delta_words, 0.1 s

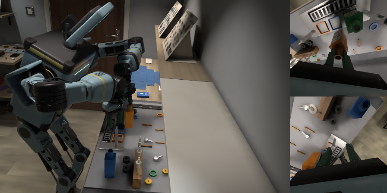R -90 631 903, 0 100 0, -71 0 -70, 46. L -34 643 1082, 23 96 -15, 54 0 84, 23. Base. Camera 831, 4 47 88, 100 -8 0

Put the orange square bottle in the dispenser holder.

R down 5 near 51 tipaway 0 open 4 L left 24 down 2 near 40 cw 7 close 23 B500500500
